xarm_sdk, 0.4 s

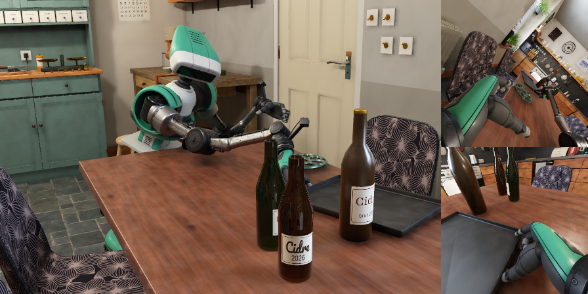R 798 -572 768, 61 -23 -75, -31 -95 4, 64, tips 10 -8 124, 16 99 126, 6 43 73, -10 40 65, -21 39 59. L 542 51 871, -3 -99 -13, -100 3 -3, 96, tips 15 12 123, 21 -106 124, 4 -106 125, -13 -107 122, -28 -104 102. Camera 1049 -1852 1238, -35 90 -25, 93 36 -3
right.set_servo_cartesian([798.4, -572.4, 767.7, 176.8, -41.0, -16.1])
right.set_gripper_position(564)
right.move_thumb(10.1, -7.7, 123.5)
right.move_index(16.0, 98.7, 125.9)
right.move_middle(5.9, 43.5, 73.2)
right.move_ring(-9.5, 40.2, 64.9)
right.move_little(-20.9, 39.5, 58.7)
left.set_servo_cartesian([541.9, 51.1, 871.1, -167.4, -82.4, -104.4])
left.set_gripper_position(850)
left.move_thumb(15.1, 12.0, 123.1)
left.move_index(21.1, -105.6, 124.2)
left.move_middle(4.0, -106.2, 125.3)
left.move_ring(-12.5, -106.9, 121.5)
left.move_little(-28.1, -104.4, 102.2)

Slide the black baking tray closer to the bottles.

right.set_servo_cartesian([795.3, -569.4, 766.1, 176.9, -41.6, -23.4])
right.set_gripper_position(548)
right.move_thumb(14.9, -6.0, 124.4)
right.move_index(14.9, 98.6, 125.4)
right.move_middle(5.9, 43.5, 73.3)
right.move_little(-21.4, 39.5, 57.9)
left.set_servo_cartesian([542.0, 50.8, 870.9, -167.7, -82.3, -104.2])
